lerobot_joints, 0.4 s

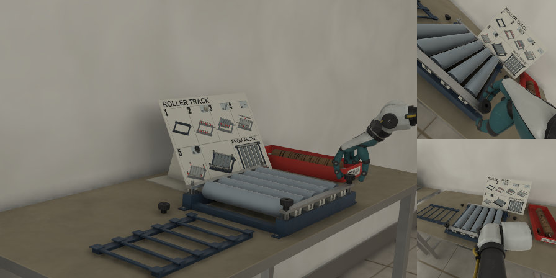R joints -13 72 89 66 -40 9, 414 -594 91, 0 0 -100, 99 -12 0, 47, tips 15 16 124, 24 78 126, 6 78 125, -10 40 66, -21 39 60. Torso joints 428. Base. Camera 90 1221 532, 39 -90 -19, -91 -40 5
{"j1.pos": -12.9, "j2.pos": 71.7, "j3.pos": 88.9, "j4.pos": 66.0, "j5.pos": -40.1, "j6.pos": 9.0, "grip.pos": 49, "thumb_x.pos": 15.0, "thumb_y.pos": 15.7, "thumb_z.pos": 124.1, "index_x.pos": 23.7, "index_y.pos": 78.4, "index_z.pos": 125.6, "middle_x.pos": 6.4, "middle_y.pos": 78.0, "middle_z.pos": 124.9, "ring_x.pos": -10.0, "ring_y.pos": 40.4, "ring_z.pos": 65.9, "little_x.pos": -21.1, "little_y.pos": 38.7, "little_z.pos": 59.9, "t1.pos": 428.0, "forward.pos": 0.0, "left.pos": 0.0, "turn_left.pos": 0.0}

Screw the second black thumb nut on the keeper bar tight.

{"j1.pos": 6.4, "j2.pos": 65.2, "j3.pos": 72.5, "j4.pos": 89.4, "j5.pos": -60.6, "j6.pos": -45.0, "grip.pos": 49, "thumb_x.pos": 15.3, "thumb_y.pos": 15.1, "thumb_z.pos": 124.1, "index_x.pos": 24.4, "index_y.pos": 78.7, "index_z.pos": 125.6, "middle_x.pos": 6.6, "middle_y.pos": 78.5, "middle_z.pos": 124.9, "ring_x.pos": -10.0, "ring_y.pos": 40.6, "ring_z.pos": 65.7, "little_x.pos": -20.9, "little_y.pos": 38.6, "little_z.pos": 60.0, "t1.pos": 428.0, "forward.pos": 0.0, "left.pos": 0.1, "turn_left.pos": 0.0}
